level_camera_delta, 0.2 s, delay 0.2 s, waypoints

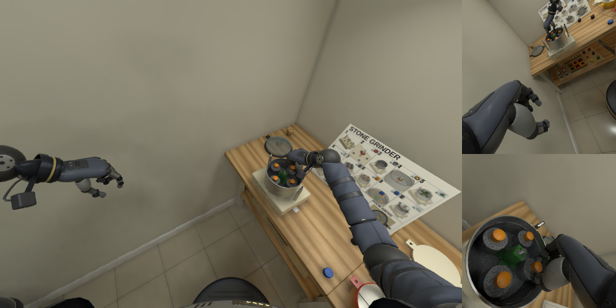R 284 644 482, 12 98 14, -56 -5 83, 8, tips 16 30 123, 15 62 125, 7 44 67, -10 42 59, -22 40 54. L -360 457 262, 1 100 0, -77 1 -64, 19, tips 15 -23 124, 15 -71 125, 6 -43 74, -10 -41 66, -21 -39 60. Base. Head 0 49. Camera 789, 0 75 66, 100 0 0

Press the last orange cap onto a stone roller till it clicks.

R500503500500500500492t500503499i500497499m500500500r500500499l501501499 L500500500501501501499t500500500i500500500m500500500r500500500l500500500 B500500500 E499500
